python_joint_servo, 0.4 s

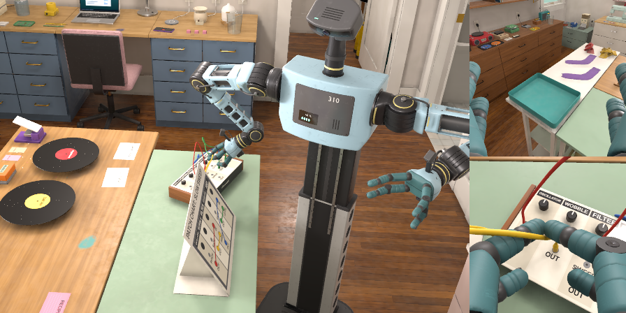R joints -39 77 -75 118 141 96 87, 1 -471 178, 35 -69 -64, -89 -46 0, 0, tips 19 -9 131, 19 4 128, -19 24 109, -19 -24 109. L joints 74 99 -67 120 -61 15 -114, 544 329 631, 88 -45 -15, -45 -89 0, 112, tips 19 66 131, 19 -66 131, -19 -66 131, -19 66 131. Torso joints 933. Base. Camera 1577 447 1374, -75 -39 -54, -47 88 2
right.servo_j([-0.686, 1.339, -1.314, 2.059, 2.460, 1.673, 1.527])
right.gripper.move(0.000)
right.move_thumb(0.019, -0.009, 0.131)
right.move_index(0.019, 0.004, 0.128)
right.move_middle(-0.019, 0.024, 0.109)
right.move_ring(-0.019, -0.024, 0.109)
left.servo_j([1.288, 1.729, -1.173, 2.086, -1.059, 0.254, -1.986])
left.gripper.move(0.112)
left.move_thumb(0.019, 0.066, 0.131)
left.move_index(0.019, -0.066, 0.131)
left.move_middle(-0.019, -0.066, 0.131)
left.move_ring(-0.019, 0.066, 0.131)
torso.move(0.933)
base.move(0.000, 0.000, 0.000)

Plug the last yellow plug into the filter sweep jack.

right.servo_j([-0.735, 1.427, -1.355, 2.186, 2.403, 1.686, 1.536])
right.move_thumb(0.019, -0.005, 0.129)
right.move_index(0.019, 0.004, 0.129)
left.servo_j([1.289, 1.729, -1.174, 2.086, -1.056, 0.255, -1.988])
